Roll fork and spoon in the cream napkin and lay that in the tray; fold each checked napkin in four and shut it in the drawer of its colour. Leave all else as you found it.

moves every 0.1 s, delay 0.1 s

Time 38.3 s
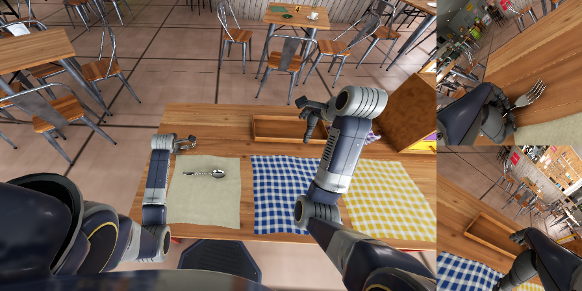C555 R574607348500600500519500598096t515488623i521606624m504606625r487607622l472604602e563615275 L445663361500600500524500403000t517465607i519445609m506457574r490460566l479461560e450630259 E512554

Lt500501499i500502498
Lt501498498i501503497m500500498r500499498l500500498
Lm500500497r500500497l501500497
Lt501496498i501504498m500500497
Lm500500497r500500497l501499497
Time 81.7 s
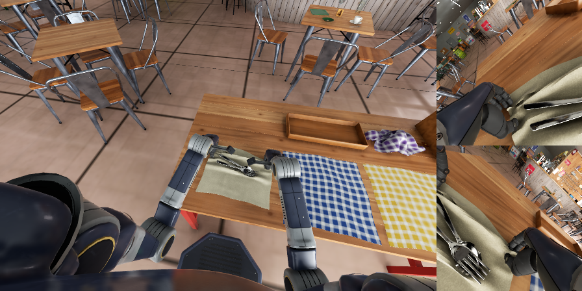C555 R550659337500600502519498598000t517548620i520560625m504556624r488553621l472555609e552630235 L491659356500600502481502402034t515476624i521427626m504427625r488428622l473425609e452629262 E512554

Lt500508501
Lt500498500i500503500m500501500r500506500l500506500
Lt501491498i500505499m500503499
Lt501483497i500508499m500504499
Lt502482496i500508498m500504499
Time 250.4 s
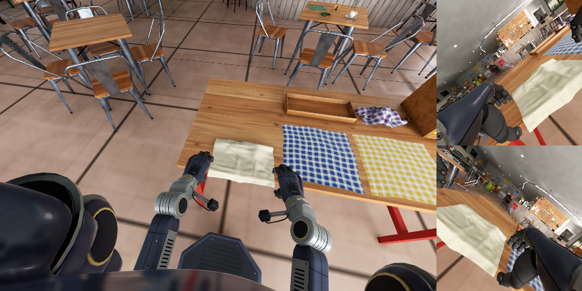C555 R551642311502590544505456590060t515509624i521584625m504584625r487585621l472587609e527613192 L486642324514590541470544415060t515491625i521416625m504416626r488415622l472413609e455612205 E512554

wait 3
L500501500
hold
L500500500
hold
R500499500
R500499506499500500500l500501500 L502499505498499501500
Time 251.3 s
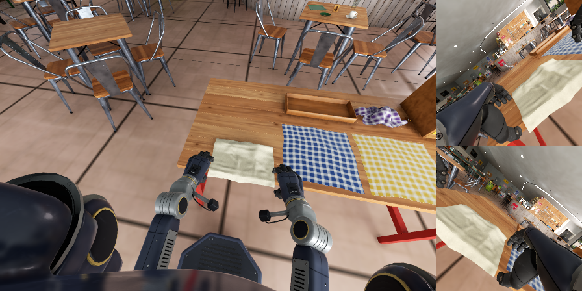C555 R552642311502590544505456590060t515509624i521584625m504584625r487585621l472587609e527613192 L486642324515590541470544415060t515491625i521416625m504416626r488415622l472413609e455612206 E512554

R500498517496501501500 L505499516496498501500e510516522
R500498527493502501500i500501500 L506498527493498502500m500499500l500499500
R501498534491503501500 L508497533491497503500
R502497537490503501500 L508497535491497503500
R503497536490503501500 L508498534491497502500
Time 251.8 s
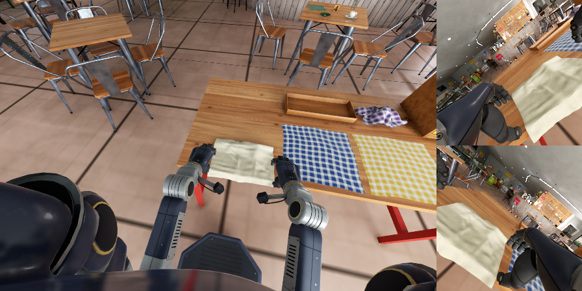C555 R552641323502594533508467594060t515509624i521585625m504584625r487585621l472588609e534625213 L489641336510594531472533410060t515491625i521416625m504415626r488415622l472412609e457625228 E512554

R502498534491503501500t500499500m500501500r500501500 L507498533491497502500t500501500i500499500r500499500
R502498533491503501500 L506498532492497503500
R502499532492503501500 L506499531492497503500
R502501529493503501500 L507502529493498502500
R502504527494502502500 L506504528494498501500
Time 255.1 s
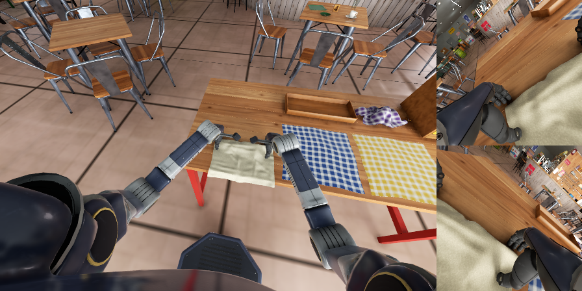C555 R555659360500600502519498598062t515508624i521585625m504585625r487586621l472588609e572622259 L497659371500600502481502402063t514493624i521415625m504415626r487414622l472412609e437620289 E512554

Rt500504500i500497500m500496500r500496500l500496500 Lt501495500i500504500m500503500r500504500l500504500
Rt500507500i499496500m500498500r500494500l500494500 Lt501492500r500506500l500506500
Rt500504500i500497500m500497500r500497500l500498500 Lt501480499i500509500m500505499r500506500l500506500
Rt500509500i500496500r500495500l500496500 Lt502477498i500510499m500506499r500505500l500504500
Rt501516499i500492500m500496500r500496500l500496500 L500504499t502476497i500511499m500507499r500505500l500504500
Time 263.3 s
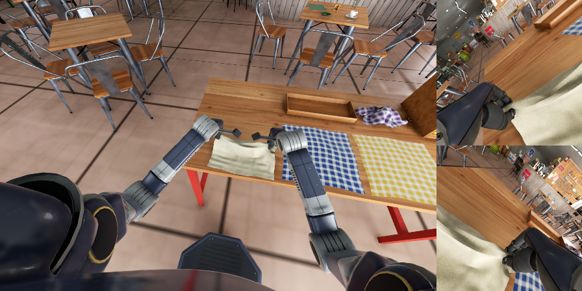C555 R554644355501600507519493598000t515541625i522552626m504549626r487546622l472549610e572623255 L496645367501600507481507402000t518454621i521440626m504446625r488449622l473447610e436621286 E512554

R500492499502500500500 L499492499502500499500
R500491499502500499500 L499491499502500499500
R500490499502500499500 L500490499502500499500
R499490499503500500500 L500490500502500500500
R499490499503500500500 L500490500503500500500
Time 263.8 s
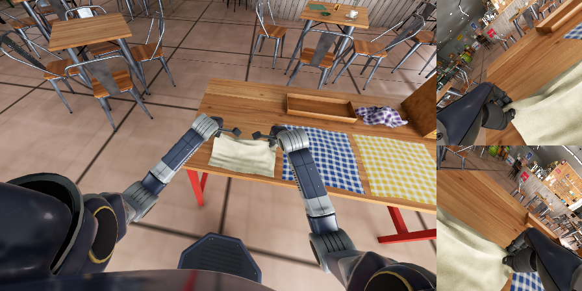C555 R554640355502599510519489598000t515541625i522552626m504549626r487546622l472549610e572623255 L496640367502599510481510402000t518454621i521440626m504447624r488449622l473447610e436621286 E512554

R500489499502500499500e505498502 L500488499503500499500
R500488499502500499500 L500488498503500499500
R500489499503500499500 L499488499e497497504
R500489500503500500500 L499489499502500500500e497497505
R500489500502500500500 L499489500503500499500
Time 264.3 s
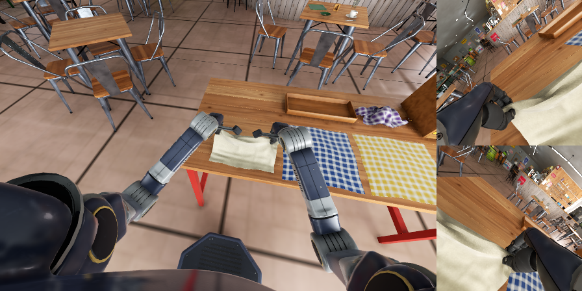C555 R554634355503599515519484597000t515541625i522552626m504549626r487546622l472549610e573623256 L496635367503599515481515403000t518455622i521441626m504447624r488449622l473447610e435621287 E512554

R500489499502500499500 L500489499503500499500
R500489499503500499500 L500489499t499492497
R500491499 L500491499502500500500
R500492499502500500500 L500492500
R500493499 L500494500501500499500
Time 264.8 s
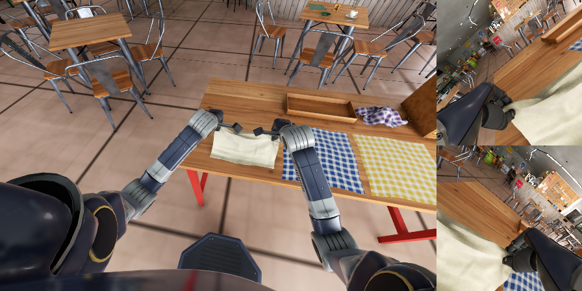C555 R554629355504598519519481596000t515541625i522552626m504549626r487546622l472549610e573622257 L496630367503598519481519404000t518455622i521441626m504447624r488449622l473447610e435620287 E512554

R501495499501500500500 L499495499501500499500
L499497499501500500500
R500499499
hold
hold
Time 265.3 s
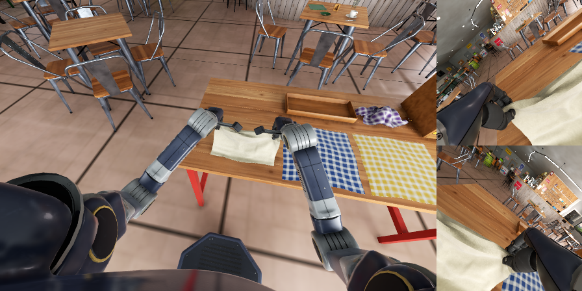C555 R554628355504598520519479596000t515541625i522552626m504549626r487546622l472549610e573622257 L496628368504598520481521404000t518455622i521441626m504447624r488449622l473447610e435620288 E512554

hold
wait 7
R500495499501500499500 L500495499501500500500
R500492500503500499500 L500492499502500499500
R500489500504500499500 L499489499503500499500
R500488499503500499500 L499487500504500499500
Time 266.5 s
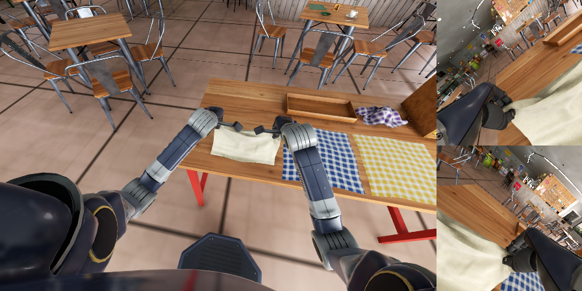C555 R554626356505597523519477595000t515541625i522552626m504549626r487546622l472549610e573622257 L496626368504597522481523404000t518455622i521441626m504447624r488449622l473447610e435620287 E512554

R500486500504500499500 L500486500504500499500
R500486500504500500500 L500486500504500499500
R500486500504500500500 L500486500504500499500
R500487500504500499500 L500486500504500499500
R500488500504500499500 L500488501504500499500
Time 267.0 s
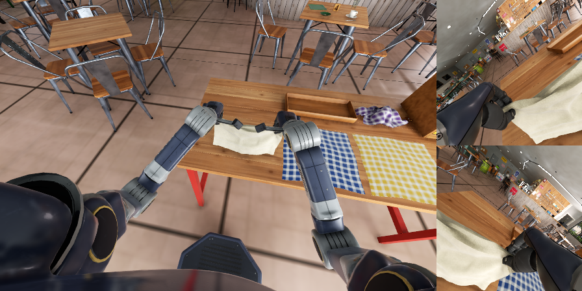C555 R554618357506595529518470594000t515541625i522552626m504549626r487546622l472549610e574622258 L496619369506595529482530406000t518455622i521441626m504447624r488449622l473447610e435620288 E512554

R500489501504500499500 L500489501504500499500
R501490503504500499500 L500490502504500499500
R501491504504500499500 L500492503504500500500
R501492505504500499500 L501492504503500500500e497496506
R502492506503500500500 L502492505503500499500
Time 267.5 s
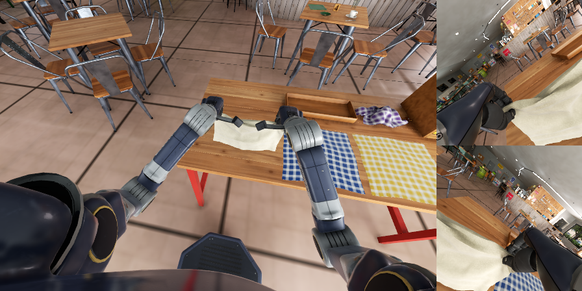C555 R555613359507593536518463591000t515541625i522552626m504549626r487546622l472549610e574621259 L496614371507593536482537409000t518455622i521441626m504447624r488449622l473447610e435619290 E512554

R502492507503500500500 L501492507503500499500
R502493507503500499500 L501493508503500499500
R502493507503500499500 L502493508504500499500
R501494507503500499500 L502493507
R501495507503500500500 L501494507503500500500
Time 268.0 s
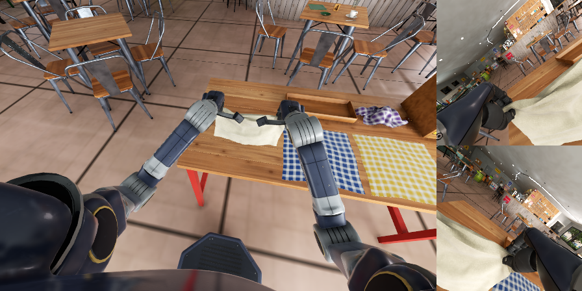C555 R556609363508591541517458589000t515541625i522552626m504549626r487546622l472549610e575620261 L498610375508591541482542411000t518455622i521441626m504447624r488449622l473447610e435617292 E512554

R501495506503500500500e505496504 L501495506503500499500
R501495505 L501496504
R501496504502500499500 L500497503501500500500
L500498501501500500500
hold
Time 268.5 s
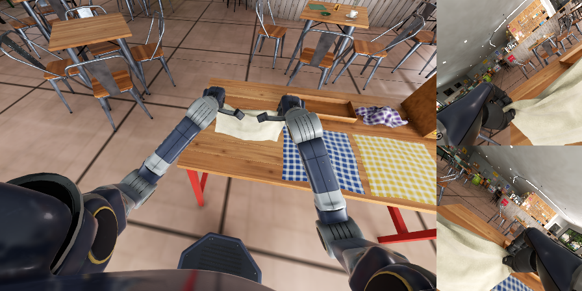C555 R556607367509589545517454587000t515541625i522552626m504549626r487546622l472549610e577619263 L498608378508589544482545412000t518455622i521441626m504447624r488449622l473447610e435616293 E512554

hold
hold
hold
hold
L499498499
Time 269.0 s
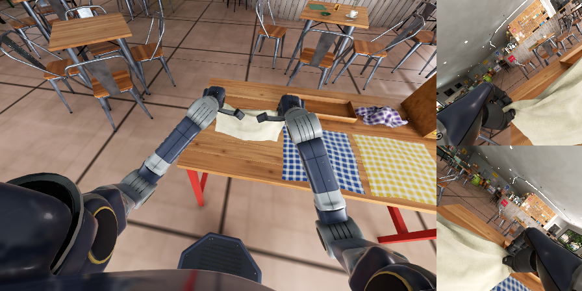C555 R556608367509589545517454587000t515541625i522552626m504549626r487546622l472549610e577619263 L498608378509589544483545413000t518455622i521441626m504447624r488449622l473447610e435616293 E512554

hold
hold
hold
hold
hold
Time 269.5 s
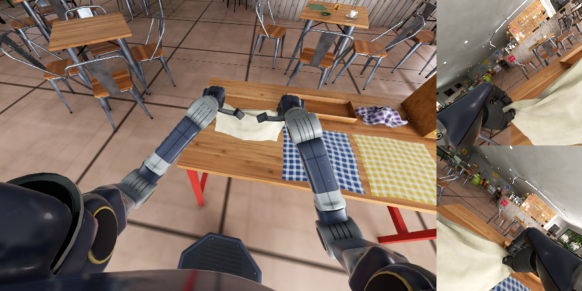C555 R556608367509589545517454587000t515541625i522552626m504549626r487546622l472549610e577619263 L498608378509589544483545413000t518455622i521441626m504447624r488449622l473447610e435616294 E512554

hold
hold
hold
hold
hold
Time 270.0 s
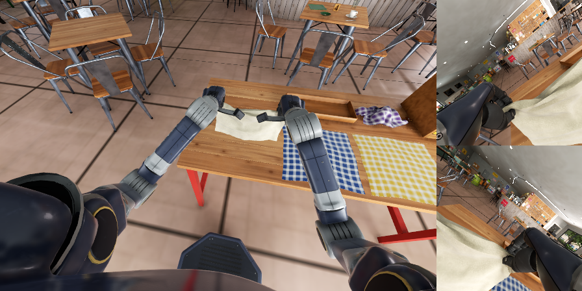C555 R556608367509589545517454587000t515541625i522552626m504549626r487546622l472549610e577619263 L498608378509589544483545413000t518455622i521441626m504447624r488449622l473447610e435616294 E512554

hold
B503496500
B507489500
B512481500
L504500500 B516473500
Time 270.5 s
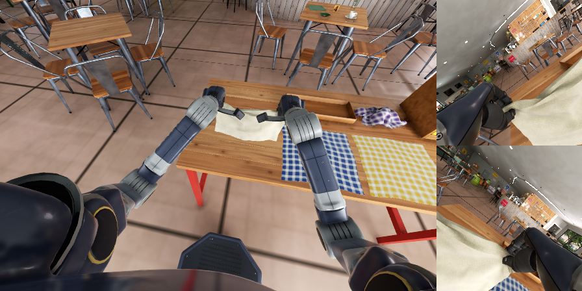C555 R557607367509589545517454587000t515541625i522552626m504549626r487546622l472549610e580619264 L499608379509589544483545413000t518455622i521441626m504447624r488449622l473447610e438616295 E512554

B521466500
B525461500
B528456500
B530451500
B533447500
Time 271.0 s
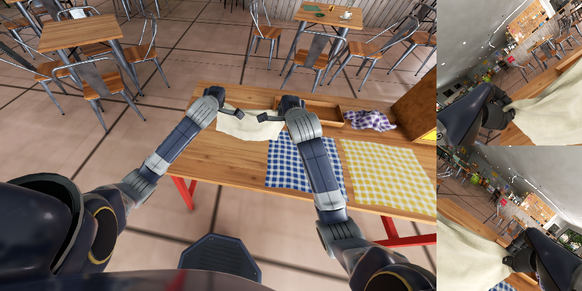C555 R556608367509589545517454587000t515541625i522552626m504549626r487546622l472549610e580619264 L498608379509589544483545413000t518455622i521441626m504447624r488449622l473447610e438616295 E512554

B535444500
B536441500
B537440500
B537441500
B537442500
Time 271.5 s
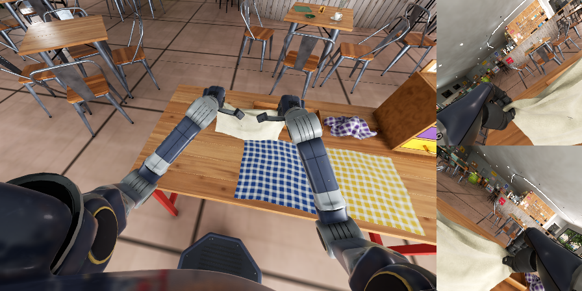C555 R556608367509589545517454587000t515541625i522552626m504549626r487546622l472549610e580619264 L498608378509589544483545413000t518455622i521441626m504447624r488449622l473447610e438616295 E512554

B535444500
B533447500
B531451500
R499498498500500500500 B528455500
B525460500
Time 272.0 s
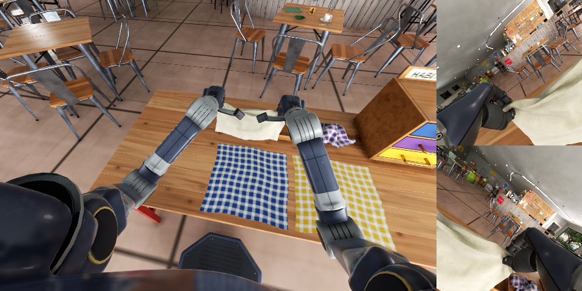C555 R556608367509589545517454587000t515541625i522552626m504549626r487546622l472549610e579619263 L498608378508589544483545413000t518455622i521441626m504447624r488449622l473447610e437616294 E512554

B521466500
B517473500
B512481500
B508488501
hold
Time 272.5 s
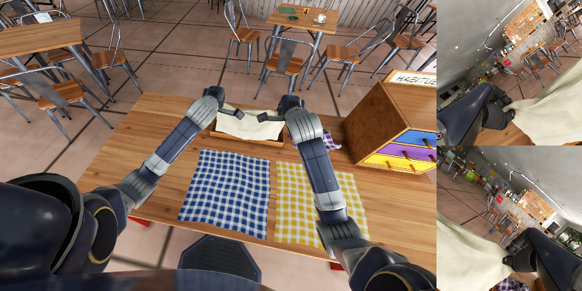C555 R556608366508589545517455587000t515541625i522552626m504549626r487546622l472549610e576619263 L498608378508589544482545413000t518455622i521441626m504447624r488449622l473447610e434616293 E512554

hold
hold
hold
hold
hold
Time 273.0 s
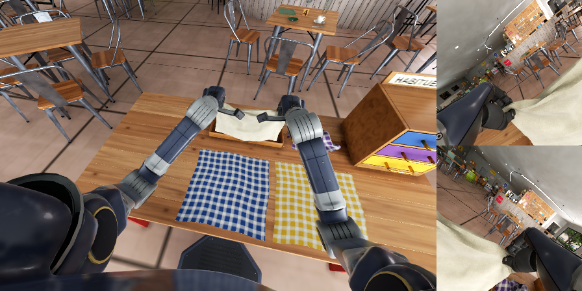C555 R556607367509589545517454587000t515541625i522552626m504549626r487546622l472549610e577619263 L498608378509589544483545413000t518455622i521441626m504447624r488449622l473447610e435616294 E512554

hold
hold
hold
hold
hold
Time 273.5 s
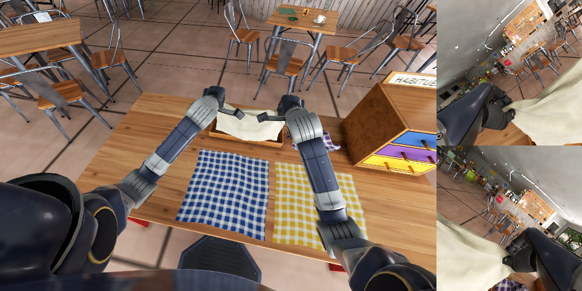C555 R556607367509589545517454587000t515541625i522552626m504549626r487546622l472549610e577619263 L498608378509589544483545413000t518455622i521441626m504447624r488449622l473447610e435616294 E512554

hold
hold
hold
hold
hold
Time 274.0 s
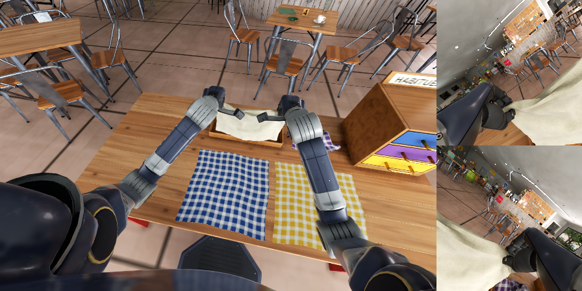C555 R556607367509589545517454587000t515541625i522552626m504549626r487546622l472549610e577619263 L498608378509589544483545413000t518455622i521441626m504447624r488449622l473447610e435616294 E512554

hold
hold
hold
hold
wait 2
R502499505 L501499505
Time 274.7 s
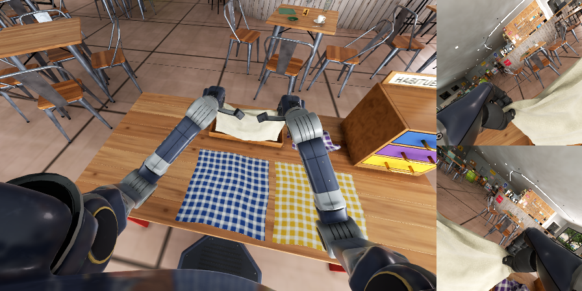C555 R556607367509589545517454587000t515541625i522552626m504549626r487546622l472549610e577619263 L498608378509589544483545413000t518455622i521441626m504447624r488449622l473447610e435616294 E512554

R503499511 L503499511
R504499516501500500500 L504499516501500500500
R505500519 L505499519
R507499521 L506499521501500499500t499491497i499512496m500503499
R507499521501500500500 L506499522501500499500t500488495i499514495
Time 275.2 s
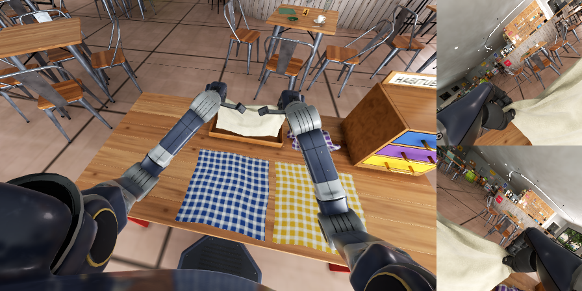C555 R559608376509589545517454587000t515541625i522552626m504549626r487546622l472549610e578615268 L501608388509589545483546413000t518455622i521441626m504447624r488449622l473447610e437613299 E512554

R506499523502500500500 L506499523t500484493i499516494m501505498
R506499524 L506498523502500500500t501481491i499518493m501506497r500501500l500501500
R506499523 L506498523502500499500t501478489i498520492
R507499522502500499500 L505499523t501476487i497522491m500507497e505486514
R506499521 L505499522
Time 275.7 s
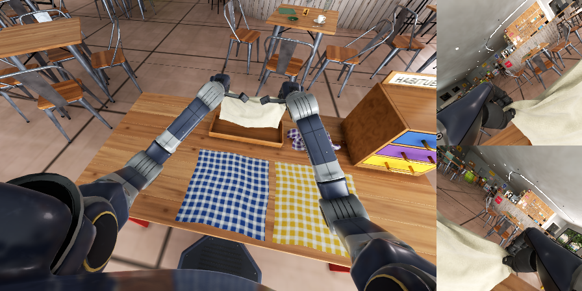C555 R562608389509588547517452586000t515541625i522552626m504549626r487546622l472549610e579609276 L504608401509588546483547414000t517453622i519440627m504447624r488450622l473448610e440606306 E512554

R505499519 L504499520501500500500t502476487m501507497
R505499516 L504499517i504523491r500501500l500501500
R504499514e502490511 L503499514i504524491
R503500512e502491509 L502500512
R502502510 L502501511m500507496
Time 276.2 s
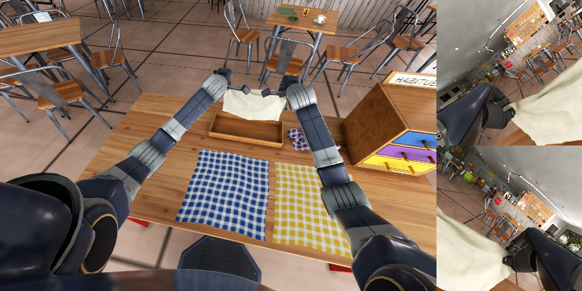C555 R565608399510588547517452586000t515541625i522552626m504549626r487546622l472549610e579604282 L506608411509588547483548414000t521453622i523440627m505451623r488451622l473449610e443601311 E512554

R502505510 L502504510t497482491i497521492m500503498r500501500l500501500
R503507509 L501507509t498489495i494517494m500500501
R502509508500501500500 L502509508500500500500t499494498i494513496m500498502
R502510506 L501510506i495514495
R501510504499500500500 L500510504499500500500
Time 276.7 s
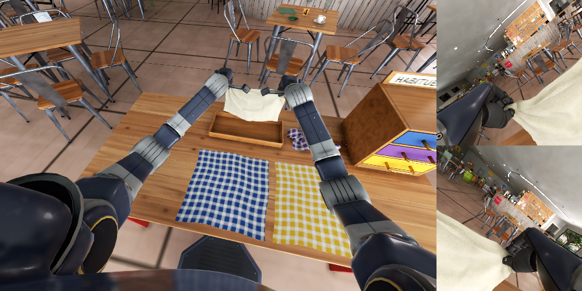C555 R566612404510588547517452586000t515541625i522552626m504549626r487546622l472549610e578602284 L507613416509588547483548414000t517452622i523440627m504453623r488452622l473450610e446599313 E512554

R501510502 L500510502t499492497m500499501
R500510500499500501500 L500510500i498516495
R500512499499500501500 L500512498499500500500
R499513498499500500500 L500514497498500500500r500501500l500501500
R499514497498500500500 L499514497498500501500
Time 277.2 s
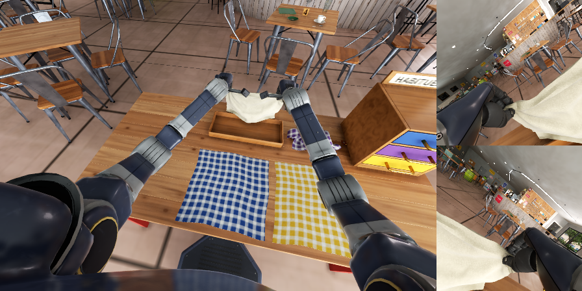C555 R566619405509589545517454587000t515541625i522552626m504549626r487546622l472549610e576603284 L508620417509589544483545413000t517452622i523440628m504453623r488452622l473450610e447600312 E512554

R500511497 L499511497
R500508498499500500500 L499508498499500500500
hold
L499500499
hold
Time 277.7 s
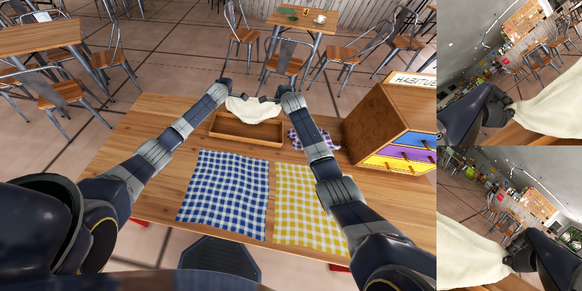C555 R566623405509590543517456588000t515541625i522552626m504549626r487546622l472549610e576603284 L507624416509590543482544412000t517452622i523440628m504453623r488453622l473451610e447601311 E512554

hold
hold
hold
R500499498
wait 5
R499500494 L498500494
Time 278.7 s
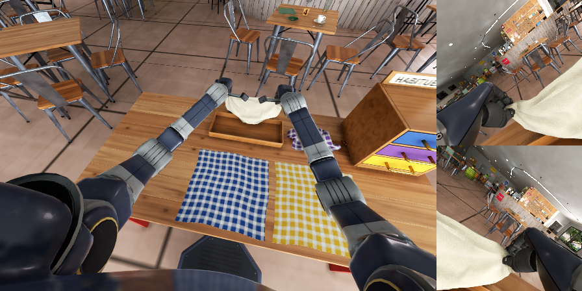C555 R566623404509590543517456588000t515541625i522552626m504549626r487546622l472549610e576604284 L507624416509590543482544412000t517452622i523440628m504453623r488453622l473451610e447601311 E512554

R498501489 L497501490499500500500
R497502486499500500500 L497502486e494504496
R497501484 L497501484499500501500e493505495
R496502482498500501500 L496502482e494508493
R496503482498500501500 L496503481498500500500
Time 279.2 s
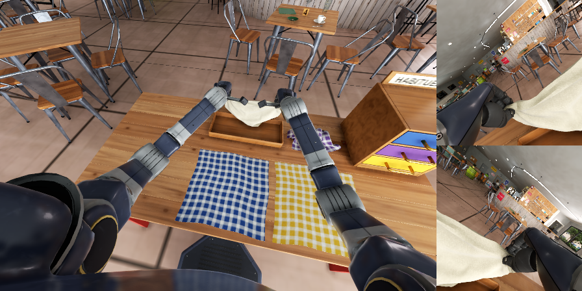C555 R564625397508591541518458589000t515541625i522552626m504549626r487546622l472549610e577608278 L506625409508591542482542411000t517452622i523440628m504453623r488453622l473451610e443605308 E512554

R496503482 L496504481498500500500
R496504481498500500500 L495504481498500500500t500490496i498517494m500499500
R496503481498500500500e503506490 L496503481498500500500t499491496
R497503482498500500500 L496502482498500501500t500490496
R497503483 L497502483t499492496i497516494
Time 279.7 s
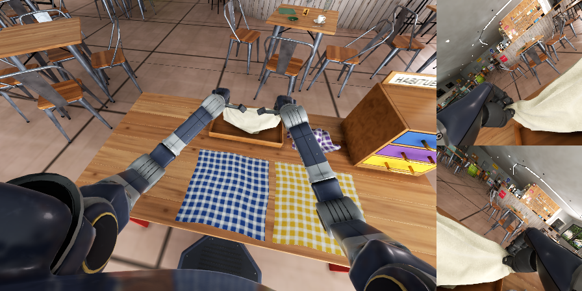C555 R562627388508592539518461590000t515541625i522552626m504549626r487546622l472549610e577613272 L504627399508592538482539410000t517452622i523440628m504453623r488453622l473451610e440611302 E512554

R497502485499500500500 L497502485499500500500
R497502488 L497502488499500500500
R498501491499500500500 L498501491
R499500495 L499500495499500500500
hold
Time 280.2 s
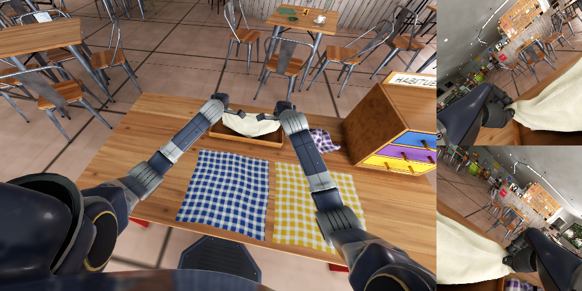C555 R561628382508592537518462591000t515541625i522552626m504549626r487546622l472549610e577616268 L503629394508593537482538409000t517452622i523440627m504453623r488453622l473451610e439614299 E512554

L499499499
hold
hold
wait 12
L500498499
R500495500 L500495500
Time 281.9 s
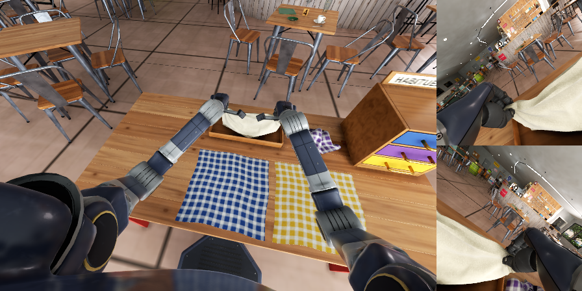C555 R561628382508593537518462591000t515541625i522552626m504549626r487546622l472549610e577616268 L503629394508593537482537409000t517452622i523440627m504453623r488453622l473451610e439613299 E512554

R500491501499500501500 L500492501
R500488502 L500488502499500500500
R501487502 L501486503
R501485503 L501485504
R501484504499500500500 L501485503
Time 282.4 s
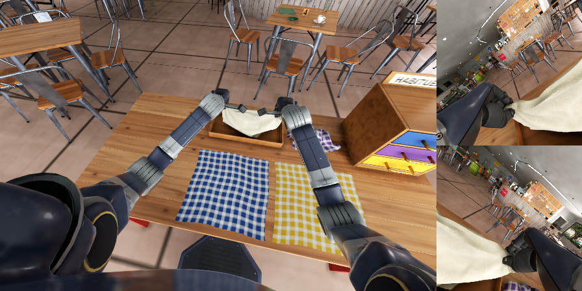C555 R562622384507593536518463591000t515541625i522552626m504549626r487546622l472549610e578613272 L503623396508593536482536409000t517452622i523440627m504453623r488453622l473451610e440611302 E512554

R501486504 L500485504499500500500
R501487504 L500486504e500489512
R501487506 L501487506
R501488507 L501488508
R502488509 L502489510
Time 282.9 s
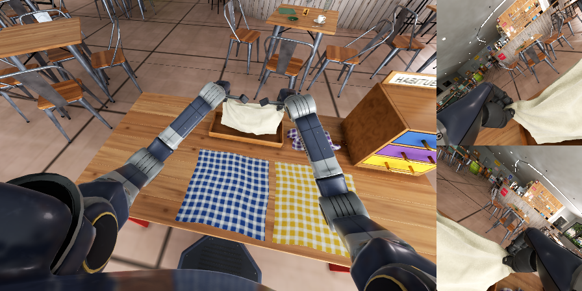C555 R562616388507593535518464592000t515541625i522552626m504549626r487546622l472549610e579608277 L504616399508594535482535408000t517452622i523440627m504453623r488453622l473451610e441605307 E512554

R503489511 L502489511
R502489513 L502489512
R502489513 L502489513t500490496i497517494m500500501
R503490512 L502490512t499491497i497516495m500499501
R503491510 L502491511
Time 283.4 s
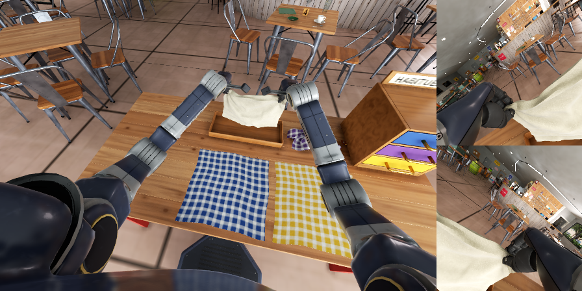C555 R564610395507593535518464592000t515541625i522552626m504549626r487546622l472549610e579602283 L505611407508594535482535408000t517452622i522440627m504453623r488453622l473451610e443599312 E512554

R502493508 L502493509
R502494506 L501494506t500489495i499518494m500501500
L500497502t500491496m500500501
R500498500
Li497517494
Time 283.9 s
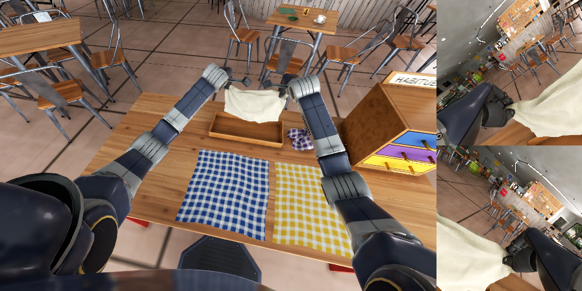C555 R564608398507593535518464592000t515541625i522552626m504549626r487546622l472549610e578600286 L506609410508593535482535408000t517453622i523440628m504453624r488453622l473451610e445597314 E512554

hold
hold
hold
hold
hold
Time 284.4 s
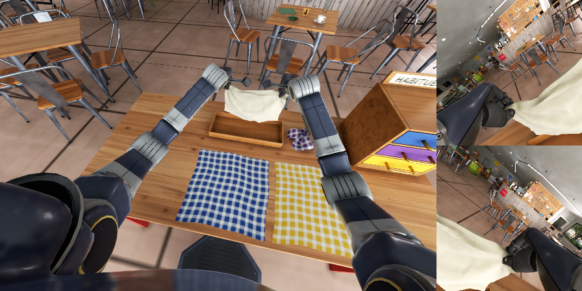C555 R564608398507593535518464592000t515541625i522552626m504549626r487546622l472549610e578600286 L506609410508593535482536408000t517453622i522440628m504453624r488453622l473451610e445597314 E512554

hold
hold
B501500500
B502500500
B503500500
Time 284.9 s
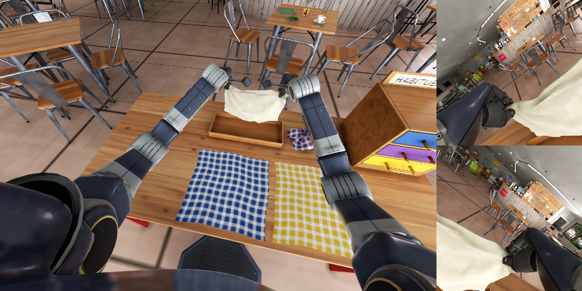C555 R564608398507593535518464592000t515541625i522552626m504549626r487546622l472549610e578600286 L506609410508593535482536408000t517453622i522440628m504453624r488453622l473451610e445597315 E512554

B503500500
B503500500
B503500500
B504500500
B504500500
